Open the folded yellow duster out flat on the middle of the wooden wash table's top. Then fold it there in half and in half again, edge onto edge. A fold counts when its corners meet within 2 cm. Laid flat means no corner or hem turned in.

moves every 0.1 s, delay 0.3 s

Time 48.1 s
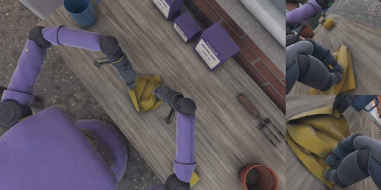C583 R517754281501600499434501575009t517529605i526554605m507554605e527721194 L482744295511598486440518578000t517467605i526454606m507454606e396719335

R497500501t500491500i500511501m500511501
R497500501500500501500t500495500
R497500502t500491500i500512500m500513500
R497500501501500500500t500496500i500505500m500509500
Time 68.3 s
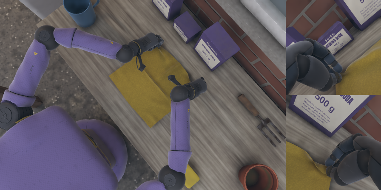C583 R553751293505600502590495543000t518536603i526547605m507547605e519705205 L512753341523595519426530439000t517467605i526455606m507455606e410707329

hold
hold
R499499498
L499499498
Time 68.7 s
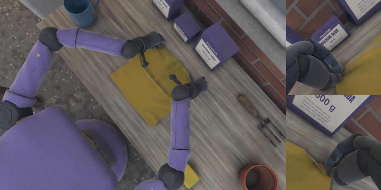C583 R554752293505600502590494542000t518536603i526547605m507547605e519705205 L513754341519597515425524439000t517467605i526455606m507455606e411706328

hold
hold
hold
R500499499t500504499i500496499 L499500502495500506500t501493497i500506497m500503499
R501500498 L498501506491500511500
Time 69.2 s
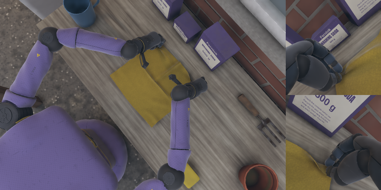C583 R554752293505600502590494542000t518536603i526547605m507547605e519705205 L513754341519597515425524438000t517467605i526455606m507455606e411706328

R501500499t500503499i500497499 L500500505492500510500t501495499i500504499m500501500
R501499499t500502499 L501501502494500508500t500501500i500497500m500496500
Rt500499500i500499500m500502501 L501500501496500505500t500504501i500493501m500493501
Rt499492501i500505501m500506501 L501499501t500507501i500491501m500491501e509500495
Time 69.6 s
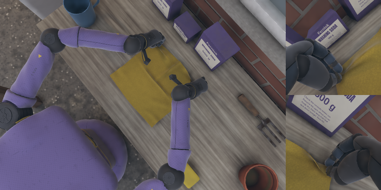C583 R554752293505600502590494542000t518537604i526547605m507547605e519706205 L512755343507600506423510437000t517467604i526455606m507455606e415706326

R500499499t499486502i500510502m500510502 L501499501t500507501i500493501m500492501
Rt499489502i500508501m500508501 L501498500500500500500t500507500i500494500m500493500
Rt500488501i500510500m500510500 L501499501t500505500i500496500
R499498499t500494500i500505500m500505500 L501499501t500505500i500496500m500495500
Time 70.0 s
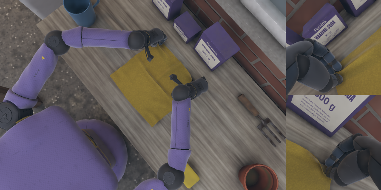C583 R555752293505600502590494542006t517531604i526552606m507552606e519706206 L513755344503600502423504437010t517472605i526447607m507447607e417706325

Rt500491500i500508500m500508500 L501499501t500504500i500496500
Rt500495500i500504500m500504500 L501499502500500501500t500506500i500495500m500495500
R500499499t500493500i500507500m500507500 L502499502t500507500i500496500m500496500
Rt500495500
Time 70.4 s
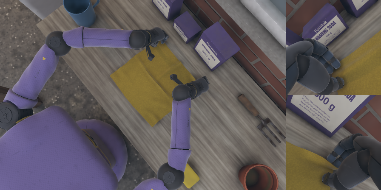C583 R555752293505600502590494542026t517520605i526561606m507561606e519706206 L514755344503600502423503437021t517478605i526441607m507441607e419706324

L500499500t500505501
hold
hold
Lt500501500
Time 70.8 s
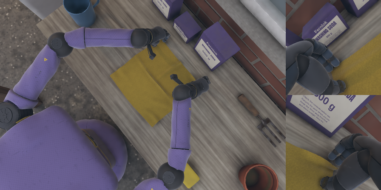C583 R555752293505600502590494542039t516513605i526567606m507567606e519706206 L515755345502600502423503437031t517484605i526438607m507438607e420707323

hold
R500498498501500499500t500501500i500499500m500499500 Lt501500500
R503497498503500493500
R507496499506500487500i500500501m500500501 Lt500499500
R508497500506500487500t501505500i500498500m500499500
R508498501505500490500t500503500i500496500m500496500 Lt500499500
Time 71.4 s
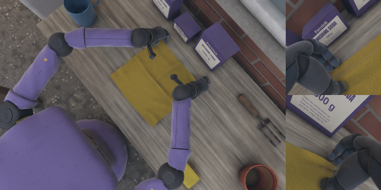C583 R556752293507600503590492542039t516513605i526567606m507567606e520706205 L515755345502600502423502437032t517485606i526437607m507437607e420707323

R508500503504500492500t500503500i500497499m500498499 L499499499t500498500
R508500503503500494500t500502500i500496500m500496500
R508500503t500503500i500498500m500499500e495502506 Lt501498500
R507500503501500499500t500502500i500498500m500498500e495503507
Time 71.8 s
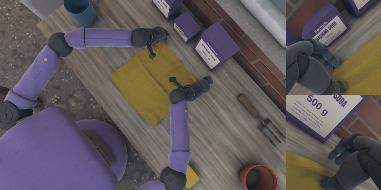C583 R560751294524596511587474541033t517516605i526565607m507565607e521707203 L515755345502600502423502437031t516484606i526437607m507437607e420707323

R505500503t500503500i500498500
R504502502t500499500i500499500m500499500
R503501501t500499500
R502500500t500499500
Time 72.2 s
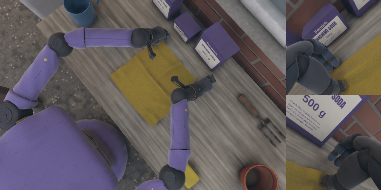C583 R563752296528595513586469540029t517518605i526563606m507563606e520707205 L515755345502600502423503437030t517483606i526437607m507437607e420707323

R501500500
R501501499
hold
Lt500499500
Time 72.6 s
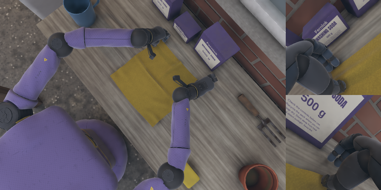C583 R565753297528595513586469540028t517518605i526562606m507562606e519708206 L515755345502600502423503437030t517483606i526437607m507437607e420707323

Lt500499499
hold
R500499499 L499498499
R500494499 L499494499
R499488498 L499488499
R499484497 L499484499t500501501
R498483496500499500500t500498500i500502500m500502500 L497483499t500503501i500498500m500498500
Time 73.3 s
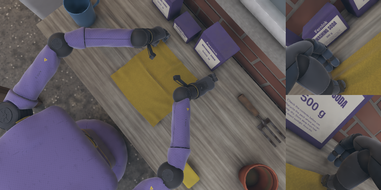C583 R565753297528595513586469540028t517519605i526562606m507562606e519708206 L515755345502600502423502437029t517482605i526437607m507437607e420706323

R495482489499497502500 L490481500
R492481478498495505500t500494500i500506500m500506500 L480479501500500499500t500505500i500495500m500495500
R489481467496493507500t500495500e516485467 L470477501
R486483462495492508500t500495500i500505500m500505500e515484463 L464479501t500505500i500495500m500495500
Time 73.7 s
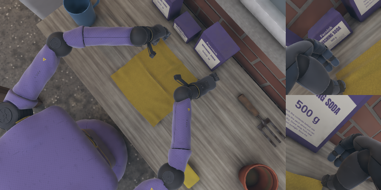C583 R565746296527595513586470541030t517518605i526563606m507563606e521704203 L514749346502600502423503437031t517483606i526437607m507437607e418703324

R484487463495492508500t500496500i500503500m500503500e513489465 L464484500
R482491465495493508500t500496500i500504500m500504500e510492469 L466490497t500504500i500496500m500496500e470492509
R481493468495494507500 L468493495
R479493469495494506500t500497500i500503500m500503500 L468493492t500503500i500497500m500497500
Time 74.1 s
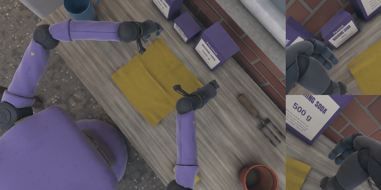C583 R560739282517598510583481552041t517512605i526568606m507568606e527697187 L501740346503600502423504437041t517488606i526432607m507432607e404699330

R477495470495494506500 L468496490499500501500
R478497472496495506500t500498500 L470497490499500502500
R486498482 L481497493
R495498493499499502500
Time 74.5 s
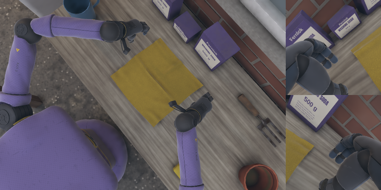C583 R551737268506600504579493560048t517509605i526572606m507572606e530695174 L487738344503600502423503437048t517491606i526428607m507428607e390697333

R499499499499500501500
hold
R497500501 L500500496
R488507511e498501514 L507508485
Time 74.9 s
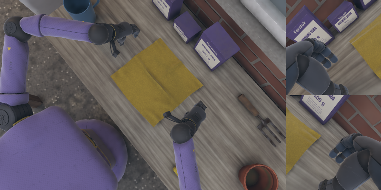C583 R546737262501600501577498563049t516508605i526572606m507572606e531695170 L481737342502600501423502437049t517492606i526427607m507427607e386697334

R478516521e496502525 L515516473501500499500
R476519522e496506527 L516520471
R479517518e496507524 L513517475
R484516513e497508519 L510515480
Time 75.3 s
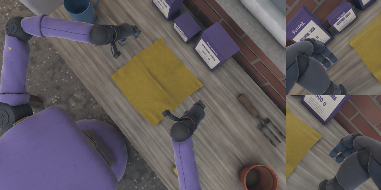C583 R542739266501600501577498563050t516507605i526573606m507573606e530695175 L483740338501600501423502437049t517492606i526427607m507427607e390698334

R488515510e497506515 L507514485
R491514507e498507512 L505514490
R493511505 L503512493
R497507502 L501507496
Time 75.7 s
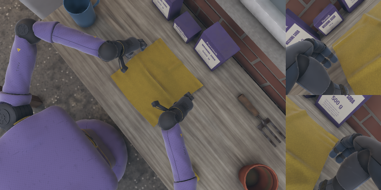C583 R535747274501600501578498563050t516507605i526573606m507573606e528697183 L489748328502600502423503437049t517492606i526427607m507427607e396699333

R499501500
hold
L499498499
R499499499
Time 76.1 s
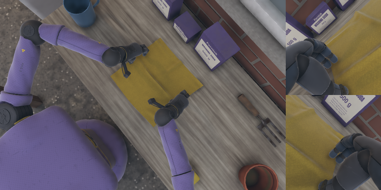C583 R533752276501600501577498563050t516507605i526573606m507573606e528699185 L490753326502600502423503437049t517492606i526427607m507427607e398701332

R499502499 L499501499
R499505498 L499504499
R499506498 L499507499
R499505499 L499506499
R498503499
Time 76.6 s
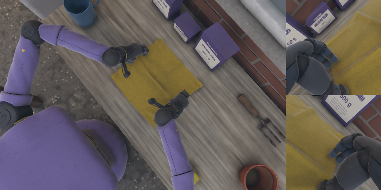C583 R532753276501600501577498563050t516507605i526573606m507573606e528700185 L490753326502600502423503437049t517492606i526427607m507427607e398701333

L499501499
hold
hold
Rt501506500i500495500m500495500 Lt500494500i500505500m500505500
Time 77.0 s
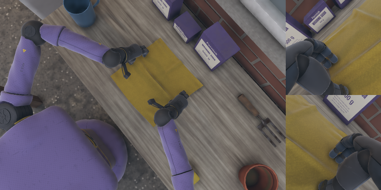C583 R532754275501600501577498563049t516508605i526573606m507573606e529700185 L490755326502600502423503437049t517492606i526427607m507427607e398702333

Lt500495500
Ri500495500m500495500 Lt500494500i500505500m500505500
Rt500505500i500495500m500495500 Li500505500m500505500
Ri500495500m500495500 Li500505500m500505500
Rt500504500i500495500m500495500 Lt501496500i500505500m500505500
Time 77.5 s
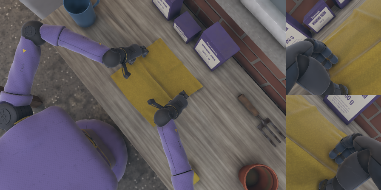C583 R532754275501600501577499563043t517511605i526569607m507569607e529700185 L490755326502600502423503437043t516490606i526431607m507431607e398702333

Rt500504500i500495500m500495500 Lt501495500i500506500m500506500
Rt500504500i500495500m500495500 Li500506500m500506500
Rt500504500i500495500m500495500 Lt500495500i500506500m500506500
Rt500499500i500495500m500495500 Lt500495500i500506500m500506500
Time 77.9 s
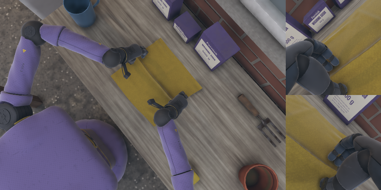C583 R532754275501600501577498563035t517513605i526563607m507563607e529700185 L490755326502600502423503437036t516488606i526437607m507437607e398702333

Rt500499500i500495500m500495500 Lt500495500i500506500m500506500
Ri500495500m500495500 Lt500494500i500506500m500506500
Ri500495500m500495500 Lt500494500i500506500m500506500
Ri500495500m500495500 Lt501493500i500506500m500506500
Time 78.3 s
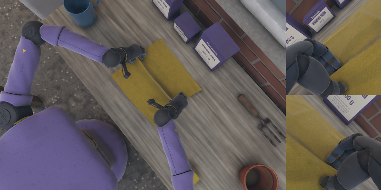C583 R532754275501600501577498563027t517515606i526558606m507558606e529700185 L490755326502600502423503437025t516485606i526444607m507444607e398702333

Ri500495500m500495500 Lt501493500i500506500m500506500
Ri500495500m500495500 Lt501493500i500506500m500506500
Ri500495500m500495500 Lt500493500i500506500m500506500
Ri500495500m500495500 Lt500493500i500506500m500506500
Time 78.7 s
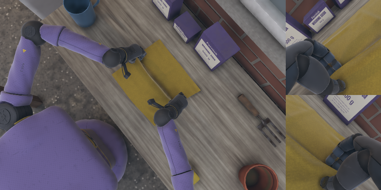C583 R532754276501600501577498563021t517515605i526552606m507552606e529700185 L490755326502600502423503437013t516480606i526451607m507451607e398702333

Ri500495500m500495500 Lt500492500
Ri500495500m500495500 Lt500492499
Ri500495500m500495500 Lt500491499
Rt500507500i500499500m500500499 Lt500493498i500503498
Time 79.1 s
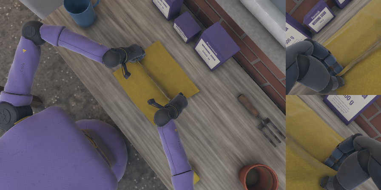C583 R532754276501600501577498563015t517515605i526546606m507546606e529700185 L490755326502600502423503437000t517474606i526458607m507458607e398702333

Rt501513499i500497498m500499499 Lt501489497i500506497m500504498
Rt501517497i500494496m500498498 Lt501485495i500508495m500505497
Rt501515497i500493497m500496499 Li500509495
Lt501485495m500505497
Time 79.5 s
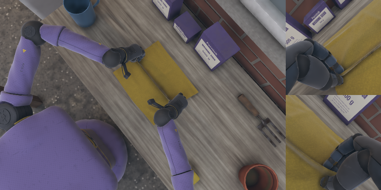C583 R532754275501600501577498563009t517517606i526541606m507541606e529700185 L490755326502600502423503437000t516472607i526459607m507459607e398702333

Ri500494498
Rt501508498m500497499
Rt501509498i500494497
L499500500t501486496i500507496m500504498
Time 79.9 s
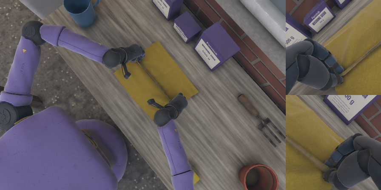C583 R532755275501600501577498563000t517526605i526539605m507539605e529700185 L490755326502600502423503437000t517471606i526459607m507459607e398702333

L499499500t501491497i500501498m500499499
Rt500510498 L499498500499500500500t500498499i500492500m500492500
L499497500499500501500t500501500i500490500m500490500
Lt500503500i500489500m500489500
R500500499t501510497 L500497499t500504500
L500497499t500504500
hold
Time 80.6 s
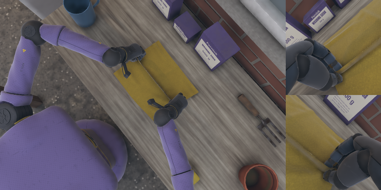C583 R532754276501600501577498563000t517527605i526539606m507539606e529700185 L490755326501600501423502437005t517470606i526450607m507450607e398702333

L500498499t500503500i500498500m500498500
L500498500
L500498500t500504500i500497500m500497500
Lt500503500
